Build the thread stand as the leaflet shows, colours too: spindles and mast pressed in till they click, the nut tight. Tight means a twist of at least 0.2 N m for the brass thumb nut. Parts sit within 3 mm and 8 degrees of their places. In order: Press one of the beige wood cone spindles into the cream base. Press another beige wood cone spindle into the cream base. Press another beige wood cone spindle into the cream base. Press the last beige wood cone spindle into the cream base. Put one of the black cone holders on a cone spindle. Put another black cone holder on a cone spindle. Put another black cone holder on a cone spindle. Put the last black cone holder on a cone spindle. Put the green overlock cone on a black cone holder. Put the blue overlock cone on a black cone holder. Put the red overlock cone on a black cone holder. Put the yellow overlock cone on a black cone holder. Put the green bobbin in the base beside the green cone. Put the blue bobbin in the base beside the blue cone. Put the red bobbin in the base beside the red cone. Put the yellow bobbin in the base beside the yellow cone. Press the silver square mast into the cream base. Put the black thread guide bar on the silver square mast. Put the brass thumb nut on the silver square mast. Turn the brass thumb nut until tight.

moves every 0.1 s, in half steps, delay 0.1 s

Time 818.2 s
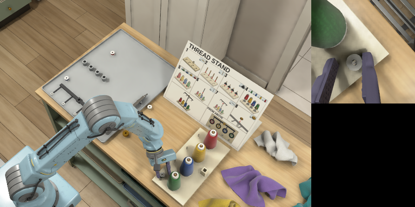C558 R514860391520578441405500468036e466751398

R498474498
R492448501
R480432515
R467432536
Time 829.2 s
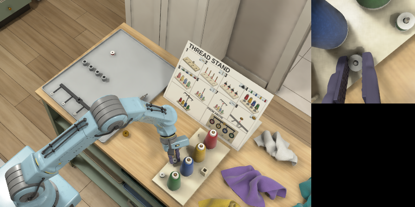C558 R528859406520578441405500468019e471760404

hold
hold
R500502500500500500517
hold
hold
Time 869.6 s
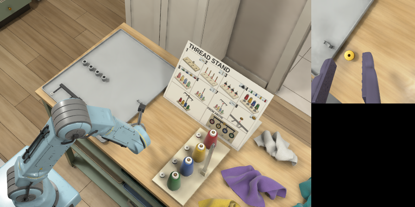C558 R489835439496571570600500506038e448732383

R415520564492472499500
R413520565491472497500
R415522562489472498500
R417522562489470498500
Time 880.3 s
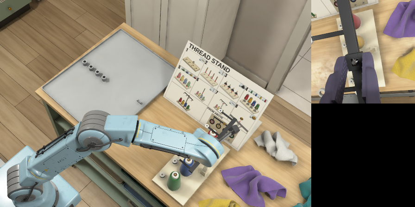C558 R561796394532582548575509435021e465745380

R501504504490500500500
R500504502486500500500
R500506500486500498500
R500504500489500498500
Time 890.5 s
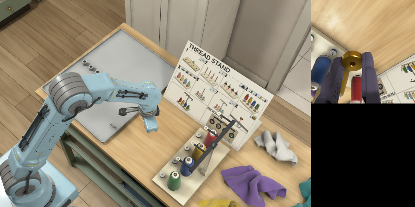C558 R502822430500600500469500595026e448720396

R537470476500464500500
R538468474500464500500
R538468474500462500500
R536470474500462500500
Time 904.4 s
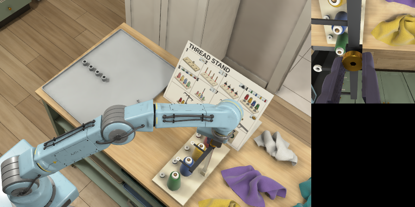C558 R561794394501600500587500450024e480750389

R493500495500602500500
R491500495500598498500
R491500497500596498500
R494500499500582500500e491494509
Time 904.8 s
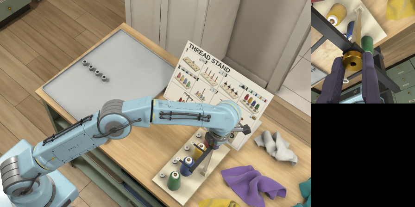C558 R559794392501600500528499404024e478748392

R496500499500560500500
R498500498500532500500
R500500500500510500500
hold
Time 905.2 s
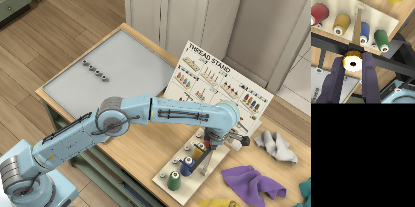C558 R558795392501600500491500400024e477748394

hold
R503500495500486500514
R505500493500468498511
R508502497500440500500
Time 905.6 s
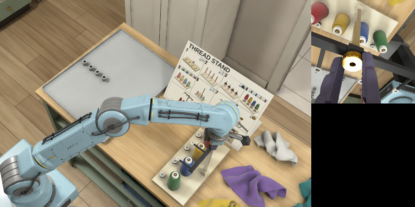C558 R559795392501600499498500400030e477748394

R511500502500412500500
R513500506500402500500
R511500506500400500500
R510502511500398500500
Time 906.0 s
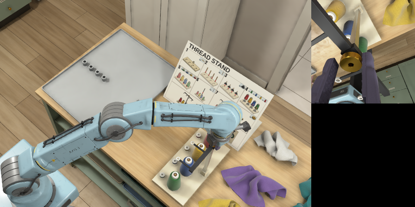C558 R561794392501600500560499420035e479749390

R508502511500398500500
R506500513500398500500
R502498512500400500500
R500500514500400500500
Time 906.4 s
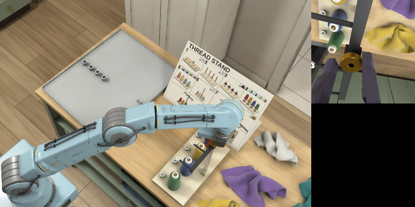C558 R563795395501600501599499485035e481751387

R496500515500398500500
R494502513498398500500
R492500511498398500500
R491500509500398502500
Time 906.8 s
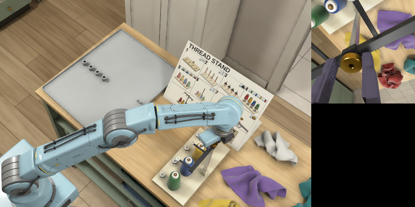C558 R562795398500600501581499558035e481751386

R489500508500398502500
R487500504500398500500
R484498503500398500500
R486498500500400500500
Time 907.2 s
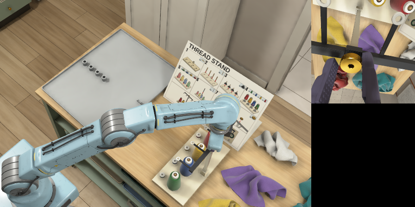C558 R559795399499600501517500599035e480749385

R488500498500398500500
R487500496500398500500
R489500494500400500500
R491500491500400500500
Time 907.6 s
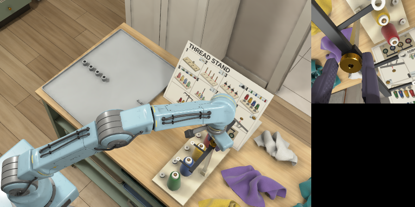C558 R557795399499600500442500582035e478745382

R492500487500398500500
R494500487502398500500
R498500486502398500500e499494470
R500500486500400500500e501500471
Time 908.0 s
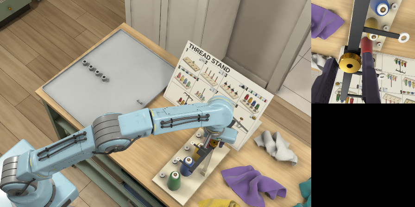C558 R555795396499600499402499518035e476742378

R502500488500402500500
R503500491500416500500
R505500491500438500500
R503500493500466500500
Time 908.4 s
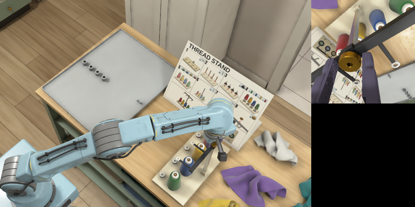C558 R555795394500600499412499452035e477742373

hold
hold
R503500504500500500465
R505500505500504500500
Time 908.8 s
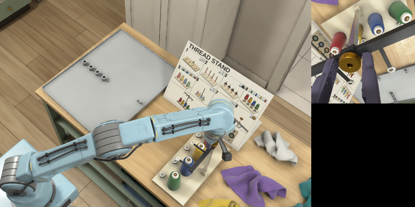C558 R556795393500600499417499444035e477742372

R503500506500524500500
R499500504500548500500
R497500507500572500500
R498500511500592500500
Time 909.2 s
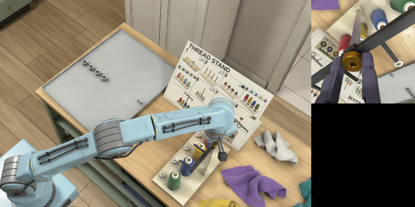C558 R556795394500600499406499467025e477743374

R500500510500598500500
R502500510500600500500
R504500510500602500500
R506500509500600500500
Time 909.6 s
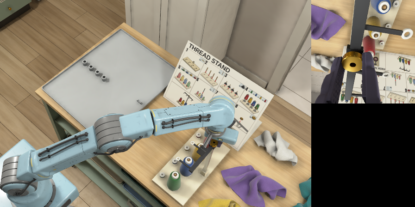C558 R556795397499600500408499540025e477743378

R505500507498600500500
R507500507498600500500
R509500505500598500500
R511500504500600500500
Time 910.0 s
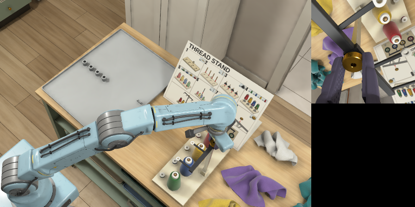C558 R558795398499600500462499592024e478745382

R511500502500602500500
R510500500500600500500
R510500498500598500500e509514503
R510500496500600500500
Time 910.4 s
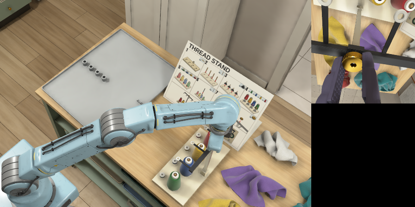C558 R560795398499600501537500593024e480748385

R507500495500600500500
R507500493500600500500
R505500491500598500500
R503500491500598500500
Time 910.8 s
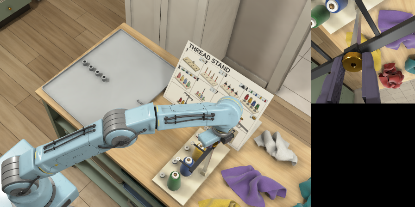C558 R562795397500600501591500542024e481751386

R500500490500602500500
R498500490500602500500
R496500490500598500500
R496500490500598500500
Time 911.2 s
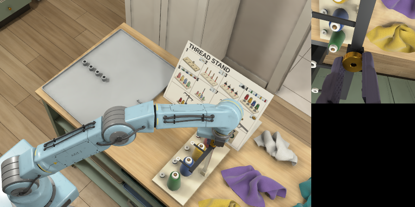C558 R562795394501600501595500467024e481751388

R494500491500602500500
R493500493500600500500
R491500495500600500500
R489500496500598500500
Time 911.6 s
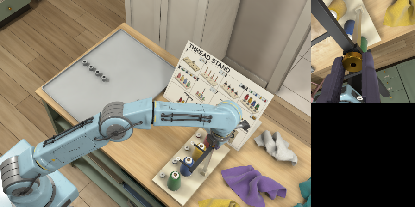C558 R560795393501600500545500411024e479749391

R491500497500580500500
R494500499500560500500
R496500501500532500500
R498500500
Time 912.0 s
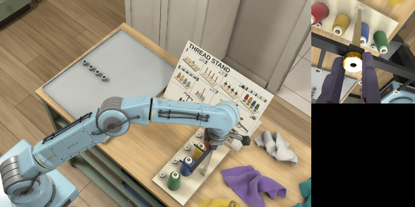C558 R559795392501600500492500400024e477748395

hold
hold
R501500496500486500515
R503500493500468500511
R508500497500440500500
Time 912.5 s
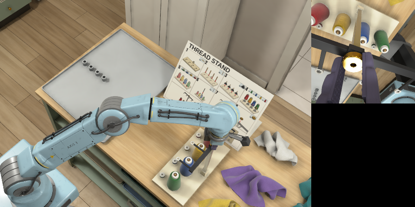C558 R559795392501600500495500400025e477748395

R512500502500414500500
R513500504500400500500
R511500506500400500500
R510500511500398500500
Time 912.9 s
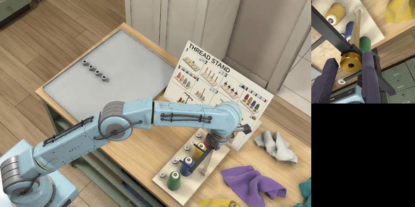C558 R561795392501600500551500414035e479749391

R508502511500398500500
R506500511500398500500
R502500512500398500500
R500502514500400500500
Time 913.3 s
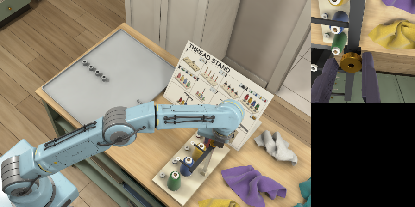C558 R563795394501600501597499476035e481752388

R498500514500398500500
R496500513500398500500
R492502511500398500500
R490500512500396500500
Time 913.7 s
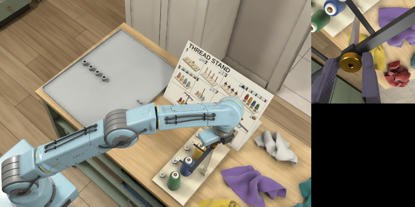C558 R562795397500600501587499550035e482752387

R487498510500398500500
R487500506500400500500
R486500502500398500500
R488500500500398500500
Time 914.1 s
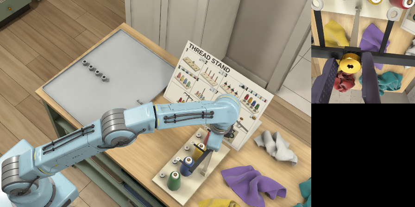C558 R560795399499600501526499597035e480749385

R488498498500400500500e491480479
R487498496500398500500e490480475
R489500492500398498500e491482479
R490500489500398498500e491484479
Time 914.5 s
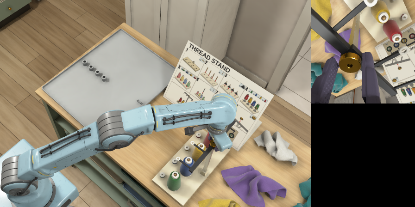C558 R557795399498600500451499587035e478745381

R492500489500400500500
R494500487500400500500
R496500487500400500500
R500498486500398500500
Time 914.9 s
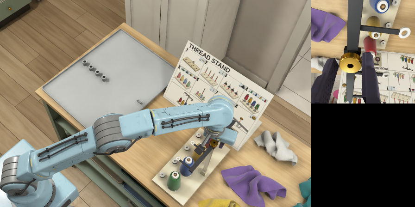C558 R555795397499600499404499527035e476742377

R502500488500400500500
R504502489500418500500
R503500491500440500500
R503500495500468500500
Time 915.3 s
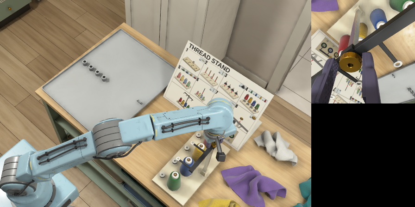C558 R555795394500600498410499457035e477742373

hold
R500500500
hold
R500500500500500500465
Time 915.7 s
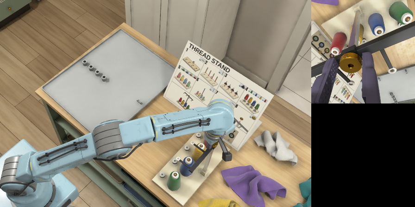C558 R556795393500600498417499444035e477742372

R503500504
R505500505500504500500
R503500504500524500500
R499500504500548500500
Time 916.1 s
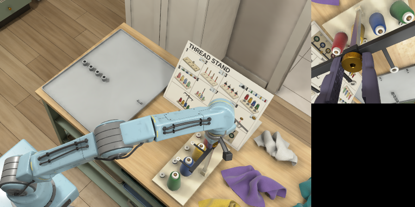C558 R556795394500600498415499447025e477743373

R497500509500574500500
R498500511500592500500
R500500510500598500500
R502500510500600500500
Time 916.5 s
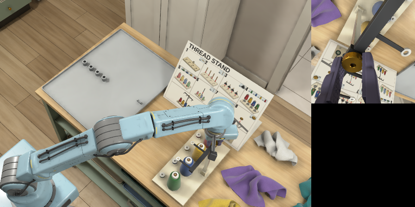C558 R556795396499600499400499503025e477743376

R504500512500600500500
R506500509500600500500
R508500509500600500500e506510511
R507500507500600500500
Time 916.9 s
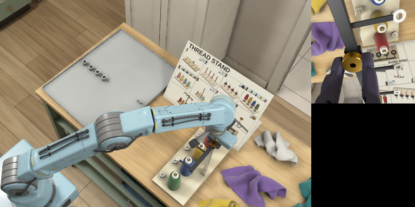C558 R557795398499600500430499572025e477744380

R509500505500600500500
R511500502500600500500
R510500500500600500500
R510500498500598500500
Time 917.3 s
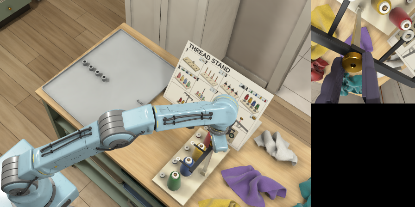C558 R559795398499600501499499600025e479746383

R510500496500600500500
R507500495500600502500
R507500493500600500500
R507500493500598500500
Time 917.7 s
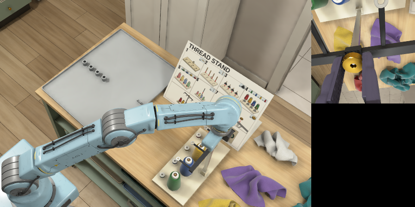C558 R561795398499600501569500572025e480750386

R505500491500598500500
R502500489500600500500
R500500490500600500500
R500500490500600500500
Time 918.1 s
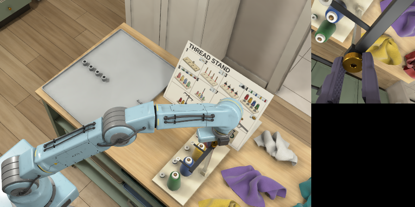C558 R562795396500600501600499505024e481750387

R496500490500600500500
R494500491500600500500
R494500491500598500500
R493500493500600500500
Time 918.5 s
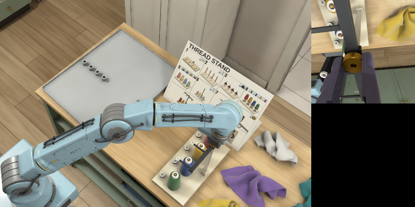C558 R561795394501600501575499434024e480750390

R491500493500598500500
R489500496500596500500e490490514
R491500497500582500500
R494500499500560500500
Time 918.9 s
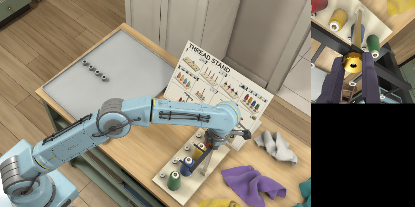C558 R559795392501600500512500401024e477748393

R496500501500534500500
hold
hold
R502500498500486500515
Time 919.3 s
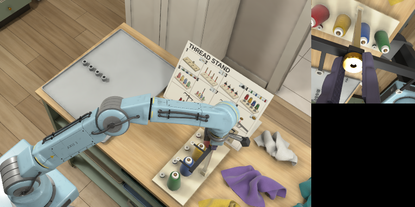C558 R559795392501600499491500400024e477748395

R503500493500468500511
R507500495500440500500
R512500502500412500500
R513502506500400500500
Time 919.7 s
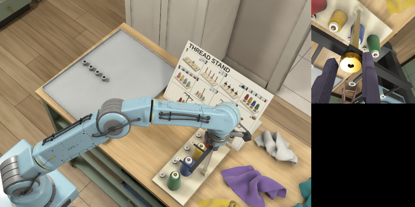C558 R560795392501600500525499403035e477748393

R511502506500400500500
R509500509500398500500
R508500511500398500500
R504500513500398500500
